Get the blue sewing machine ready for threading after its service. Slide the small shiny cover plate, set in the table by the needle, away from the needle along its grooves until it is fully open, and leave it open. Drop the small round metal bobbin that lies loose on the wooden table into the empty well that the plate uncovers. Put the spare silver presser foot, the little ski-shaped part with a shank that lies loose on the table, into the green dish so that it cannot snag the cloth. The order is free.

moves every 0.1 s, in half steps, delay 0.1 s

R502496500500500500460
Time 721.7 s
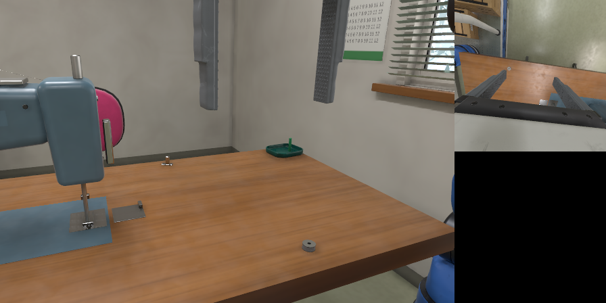C517 R508514338500600500408500462128

R497502512500496500460
R489512533500492500460
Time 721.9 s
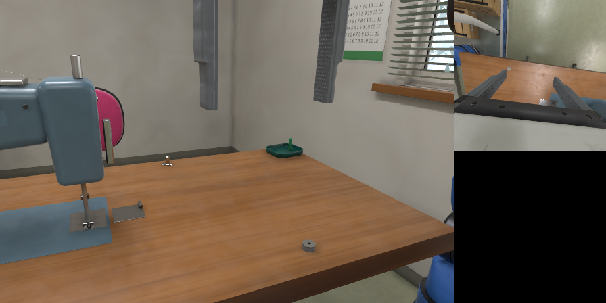C517 R507515339500600500408500461123

R477522558500486500460
R467528581500480500460
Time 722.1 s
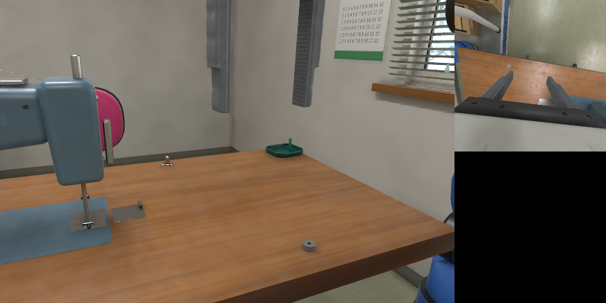C517 R505517345501600500410500456083

R462532594500476502465
R460536598500474502500
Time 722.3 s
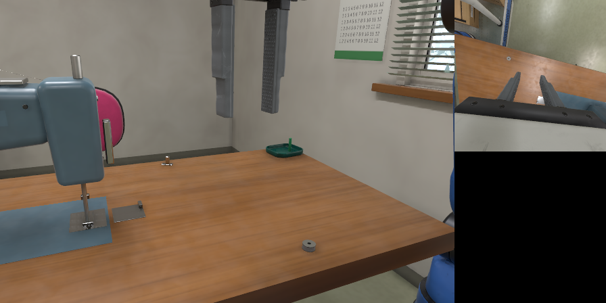C517 R501521355500600499414500448048

R460536598502474502500
R460534600502476500500
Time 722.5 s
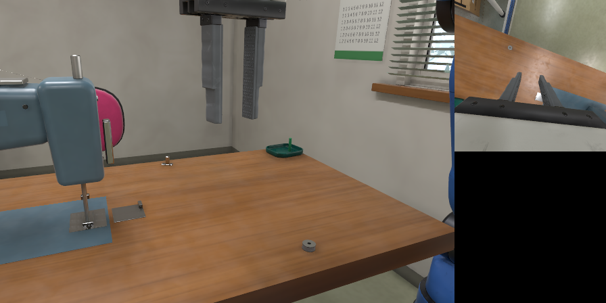C517 R496526365500600499420500440048

R460532600502476502500
R460536600502474502500
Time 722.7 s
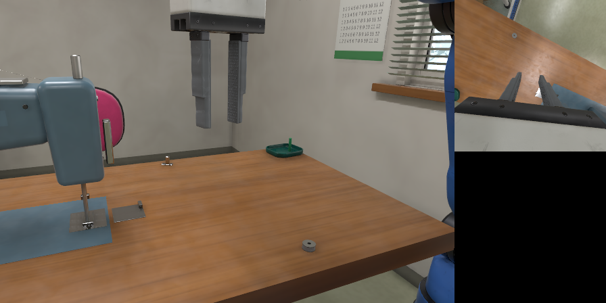C517 R492530376501600499425500433048

R460536598502474502500
R460538596502476500500
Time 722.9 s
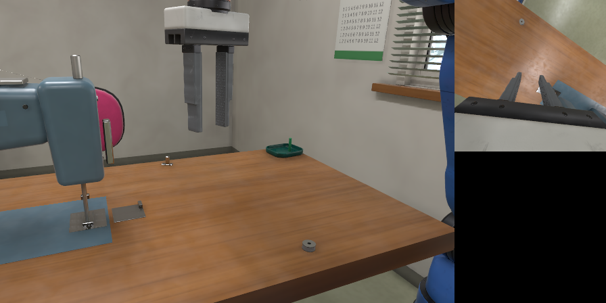C517 R487534387500600499432500426048

R460538594502476500500
R458540594502476502500
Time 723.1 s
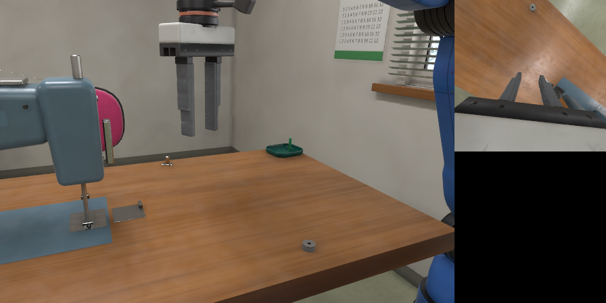C517 R483539397501600500439500421048

R460538596500474502500
R462536598500474502500
